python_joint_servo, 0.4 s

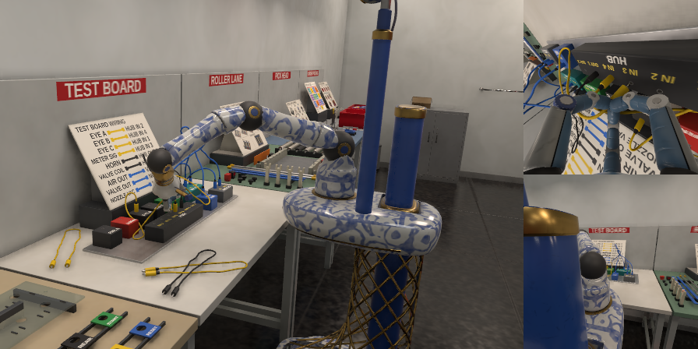R joints -32 67 25 56 -61 91 13, 573 255 109, 25 -66 -71, 68 64 -35, 1, tips 0 -8 134, 6 4 129, -6 9 135. Torso joints 589. Base. Camera -187 1570 597, 31 -92 -25, -94 -33 5
arm.servo_j([-0.558, 1.164, 0.431, 0.981, -1.072, 1.587, 0.234])
arm.gripper.move(0.001)
arm.move_thumb(0.000, -0.008, 0.134)
arm.move_index(0.006, 0.004, 0.129)
arm.move_middle(-0.006, 0.009, 0.135)
torso.move(0.589)
base.move(0.000, 0.000, 0.000)

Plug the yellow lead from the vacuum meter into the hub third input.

arm.servo_j([-0.556, 1.195, 0.421, 0.946, -1.078, 1.576, 0.219])
arm.gripper.move(0.000)
arm.move_thumb(0.000, 0.004, 0.126)
arm.move_index(-0.001, 0.000, 0.124)
arm.move_middle(0.008, -0.004, 0.121)
